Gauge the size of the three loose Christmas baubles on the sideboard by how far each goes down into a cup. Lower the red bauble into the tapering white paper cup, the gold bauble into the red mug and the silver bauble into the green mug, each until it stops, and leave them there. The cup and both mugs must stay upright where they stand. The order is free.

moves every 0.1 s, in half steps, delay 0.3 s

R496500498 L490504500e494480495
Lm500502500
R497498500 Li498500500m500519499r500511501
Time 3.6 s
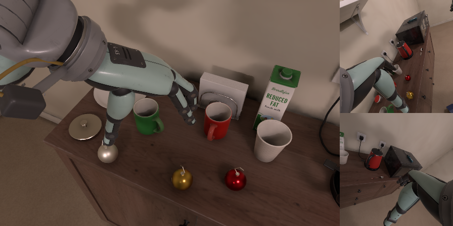C550 R551574225501600499595499532096t515488623i521606624m504606625r487607622e545541138 L491573308499600502405499470096t515512623i521394624m504394625r487393622e408575327

Li496500500m500544485r500542494
Li495500500m501554462r502563467
Lm502540457r503549448
Li498500500m502516470r502522457
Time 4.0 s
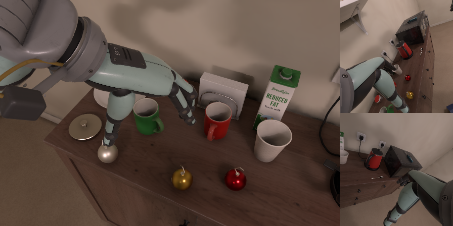C550 R551574225501600499595499532096t515488623i521606624m504606625r487607622e545541138 L491573308499600501405499470091t515512623i519395624m504418622r487411622e408575327

Lm501504488r501502478
Lm500501494r500500492
Li499500500m500500496
L485510506t500497501i500504501m500500497
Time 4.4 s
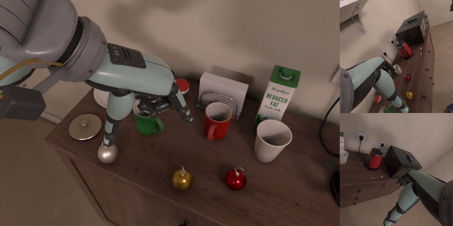C550 R551574225501600499595499532096t515488623i521606624m504606625r487607622e545541138 L491573308499600501405499470072t515512623i515395624m506456579r490460570e408575327

L481520512500502500500t500493502i500507502e554568519
L480528517t500490501i500509501e566584515
L478534521503502500500t500489500i500510500e549576505
L472538526t500490500i500510500e518566497
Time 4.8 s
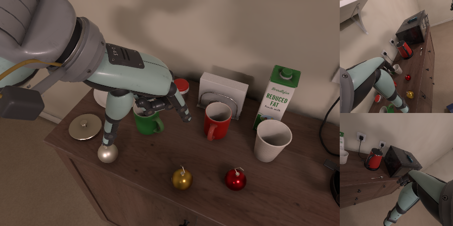C550 R550574224501600499595499532096t515488623i521606624m504606625r487607622e545541138 L490574309499600501405500470067t515509624i515399625m506456575r490460566e415584330

L468542527504504502500t500490500i500510500e486552491
L466542531t500490500i500510500e466546488
L462548536504504502500t500489500i500511500e464544482
L459554539505504504500t500490500i500511500e459552479
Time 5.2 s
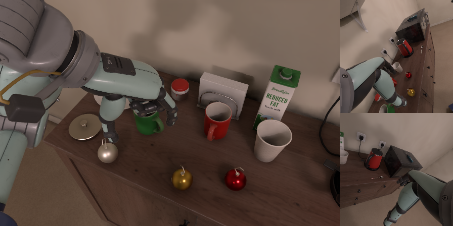C550 R551574225501600499595499532096t515488623i521606624m504606625r487607622e545541138 L486582315500600502404501472046t515496625i515412626m506457575r490460566e422601329

L455560544505504504500t500490500i500505500e457556473
L453566551505506504500t500493500i500505500e455560467
L449570556507506502500t500499499i500505499m500500499e444554459
L446572558508506501500t501488497i502518496m500500497r500499498e432544453
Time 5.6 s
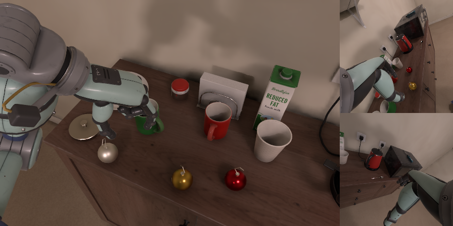C550 R551574225501600499595499532096t515488623i521606624m504606625r487607622e545541138 L479593323499600505403500474027t515483625i515425626m506457575r490460566e414615324

L445572557508508501500t500499500i500501500m500499500r500499500e423526451
L448572554507508502500t500493499i500505499m500499500r500500499e421512452
L449574556507506502500t499504501i499492502m500500502r500500501e425500454
L454572555507506502500e446506461
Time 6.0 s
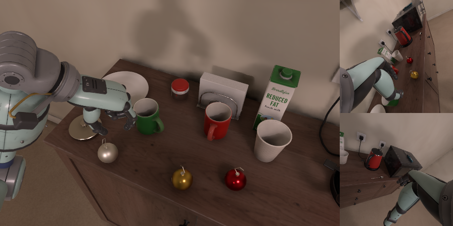C550 R551574225501600499595499532096t515488623i521606624m504606625r487607622e545541138 L468609335498599510402500479013t516474623i516436624m506456573r490459565e400627312

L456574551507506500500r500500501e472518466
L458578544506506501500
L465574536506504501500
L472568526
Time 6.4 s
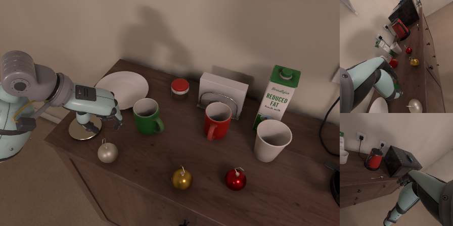C550 R551574225501600499595499532096t515488623i521606624m504606625r487607622e545541138 L458624347497599514401500484020t515477624i515428626m506456575r490460566e387631301

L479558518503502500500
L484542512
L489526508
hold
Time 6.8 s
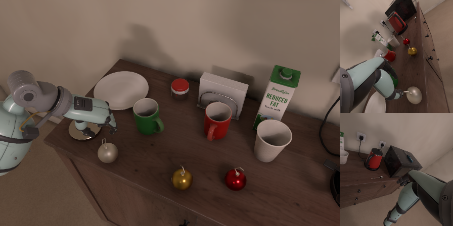C550 R551574225501600499595499532096t515488623i521606624m504606625r487607622e545541138 L452639354497599517401500486021t515478624i515428626m506456575r490460566e385637293

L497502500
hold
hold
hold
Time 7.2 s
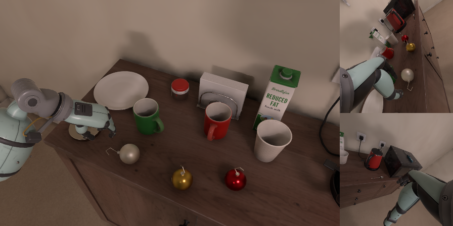C550 R551574225501600499595499532096t515488623i521606624m504606625r487607622e545541138 L451643355497598517401499486021t515478624i515428626m506456575r490460566e384638291

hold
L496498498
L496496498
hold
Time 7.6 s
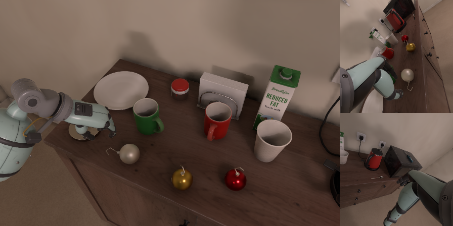C550 R551574225501600499595499532096t515488623i521606624m504606625r487607622e545541138 L451643355497598517401499486021t515478624i515428626m506456575r490460566e384638291

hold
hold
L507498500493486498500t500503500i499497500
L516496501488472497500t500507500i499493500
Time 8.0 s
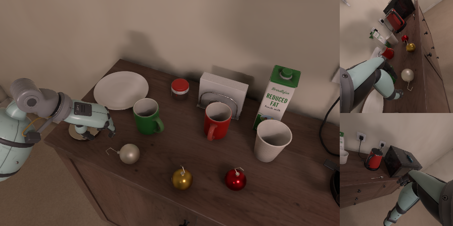C550 R551574225501600499595499532096t515488623i521606624m504606625r487607622e545541138 L451643355497598517401499486021t515478624i515428626m506456575r490460566e384638291

L520496503485466496500t500510500i500491500
L517496502484466495500t500511500i500490500
L514498502484466492500t500511500i500489500
L514498502486466491500t500511500i500489500
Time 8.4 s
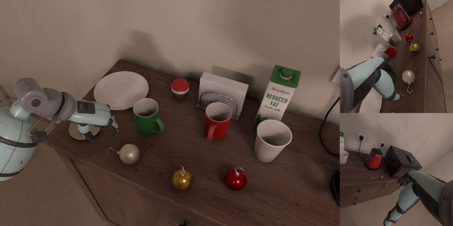C550 R551574225501600499595499532096t515488623i521606624m504606625r487607622e545541138 L454642355496599510404499471030t515484624i515422626m506456575r490460566e386638293

L513500500486466491500t500510500i500491500
L513500500486466491500
L511502502487466490500
L511504502487466490500
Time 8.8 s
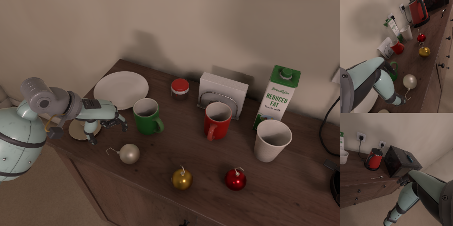C550 R551574225501600499595499532096t515488623i521606624m504606625r487607622e545541138 L457642354501600498415500448051t515498624i515408626m506456575r490460566e389640294

L511504502488466487500
L510504500488466487500
L508506501490466487500
L507508500490466487500
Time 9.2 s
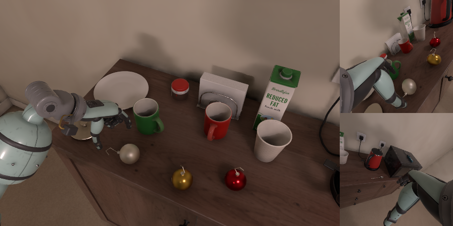C550 R551574225501600499595499532096t515488623i521606624m504606625r487607622e545541138 L461643354511599489430500428055t515501624i515406626m506456575r490460566e391643293

L504510499492466486500
L504512499492464483500
L503514498492466483500
L503514498494466485500
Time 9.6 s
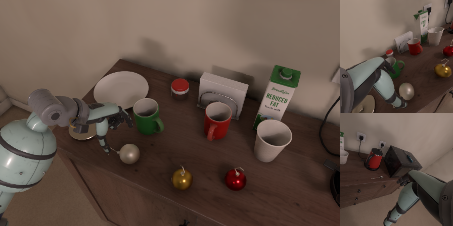C550 R551574225501600499595499532096t515488623i521606624m504606625r487607622e545541138 L463645354523596487450500413055t515501624i515406626m506456575r490460566e394648290

L503516498495466484500
L503522498495466484500
L500534497498472487500
L500548497500478490500
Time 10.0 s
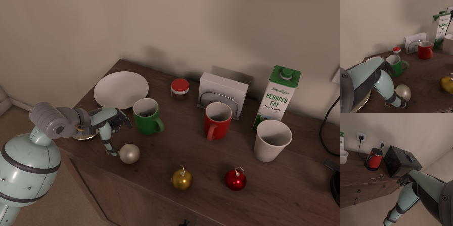C550 R551574225501600499595499532096t515488623i521606624m504606625r487607622e545541138 L465648354537592490474500404055t515501624i515406626m506456575r490460566e398654283

L500558497500488493500
L499558498
L497550500500500500500
L496534498
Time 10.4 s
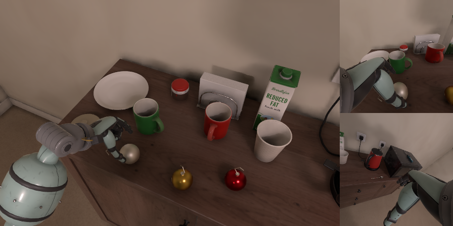C550 R551574225501600499595499532096t515488623i521606624m504606625r487607622e545541138 L466658353546589496490500401055t515501624i515406626m506456575r490460566e402660273

L496518498
hold
hold
hold
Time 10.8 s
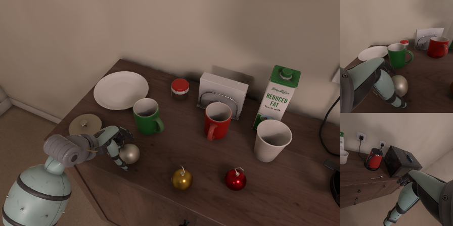C550 R551574225501600499595499532096t515488623i521606624m504606625r487607622e545541138 L466666353546589496490500401055t515501624i515406626m506456575r490460566e402662268

hold
L499498498t500497500
L500498497t500494500i500503499
Li500503500
